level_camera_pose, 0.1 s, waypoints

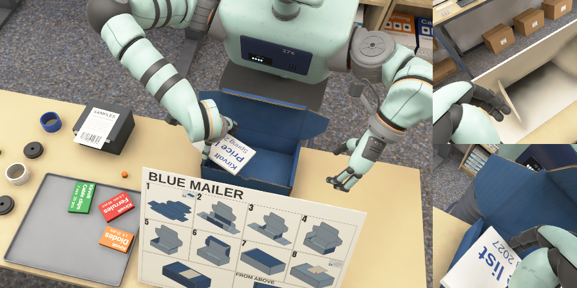R 17 822 530, -6 99 -11, 59 12 79, 81, tips 13 -13 102, 17 88 104, 3 87 105. L 243 683 393, -31 90 30, 25 -23 94, 47, tips 13 -9 104, 17 -69 106, 3 -69 105. Base. Camera 1717, 1 84 54, 100 -2 0
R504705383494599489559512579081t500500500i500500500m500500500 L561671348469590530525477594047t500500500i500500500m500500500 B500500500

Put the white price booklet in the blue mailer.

R511706383494599488548513587072t499508502i500494502m500493500 L561671348469590531525476594047t500501500 B501500500
